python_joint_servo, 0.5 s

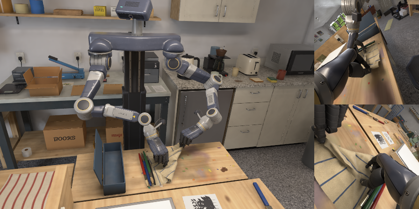R joints 15 54 -96 83 24 -55 56, 479 68 18, 1 1 -100, 87 49 1, 26, tips 15 19 124, 15 75 125, 7 44 74, -10 40 66, -22 39 60. L joints 78 62 -108 87 118 -57 -82, 402 206 51, 0 -28 -96, -25 93 -27, 0, tips 15 -39 126, 16 -52 126, 6 -45 63, -10 -43 56, -22 -41 51. Torso joints 671. Base. Camera 1336 -169 777, -87 21 -44, 21 98 5
right.servo_j([0.262, 0.947, -1.683, 1.443, 0.422, -0.963, 0.969])
right.gripper.move(0.026)
right.move_thumb(0.015, 0.019, 0.124)
right.move_index(0.015, 0.075, 0.125)
right.move_middle(0.007, 0.044, 0.074)
right.move_ring(-0.010, 0.040, 0.066)
right.move_little(-0.022, 0.039, 0.060)
left.servo_j([1.363, 1.078, -1.884, 1.512, 2.056, -1.000, -1.438])
left.gripper.move(0.000)
left.move_thumb(0.015, -0.039, 0.126)
left.move_index(0.016, -0.052, 0.126)
left.move_middle(0.006, -0.045, 0.063)
left.move_ring(-0.010, -0.043, 0.056)
left.move_little(-0.022, -0.041, 0.051)
torso.move(0.671)
base.move(0.000, 0.000, 0.000)

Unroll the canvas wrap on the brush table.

right.servo_j([0.238, 0.959, -1.684, 1.401, 0.436, -0.935, 0.972])
right.move_little(-0.021, 0.039, 0.060)
left.servo_j([1.361, 1.079, -1.882, 1.511, 2.057, -1.001, -1.437])
left.move_thumb(0.016, -0.056, 0.120)
left.move_index(0.019, -0.037, 0.121)
left.move_ring(-0.010, -0.044, 0.055)
left.move_little(-0.021, -0.041, 0.051)
